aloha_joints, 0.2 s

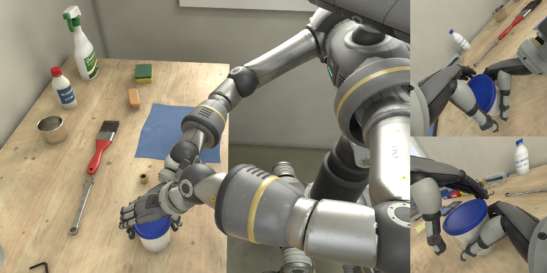R joints 80 -13 -85 52 -122 12 -99, 618 360 40, -22 88 -42, 97 25 0, 81, tips 13 -10 103, 18 89 104, 3 90 105, -11 90 102, -24 88 86. L joints -43 108 45 109 66 -41 45, 616 355 79, 5 0 -100, -100 6 -5, 81, tips 13 20 98, 18 -98 99, 3 -99 100, -11 -99 97, -24 -97 79. Torso joints 216. Camera 483 703 696, 4 -71 -70, -100 -6 1
[-0.752, 1.882, 0.790, 1.895, 1.146, -0.709, 0.792, 1.00, 0.013, 0.020, 0.098, 0.018, -0.098, 0.099, 0.003, -0.099, 0.100, -0.011, -0.099, 0.097, -0.024, -0.097, 0.079, 1.392, -0.234, -1.489, 0.903, -2.133, 0.218, -1.736, 1.00, 0.013, -0.010, 0.103, 0.018, 0.089, 0.104, 0.003, 0.090, 0.105, -0.011, 0.090, 0.102, -0.024, 0.088, 0.086, 0.216]

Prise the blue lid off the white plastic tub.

[-0.751, 1.883, 0.790, 1.893, 1.149, -0.709, 0.790, 1.00, 0.013, 0.020, 0.098, 0.017, -0.098, 0.099, 0.003, -0.099, 0.101, -0.011, -0.100, 0.097, -0.024, -0.096, 0.079, 1.390, -0.234, -1.488, 0.902, -2.137, 0.218, -1.735, 1.00, 0.013, -0.010, 0.103, 0.018, 0.089, 0.104, 0.003, 0.090, 0.105, -0.011, 0.090, 0.102, -0.024, 0.088, 0.086, 0.216]
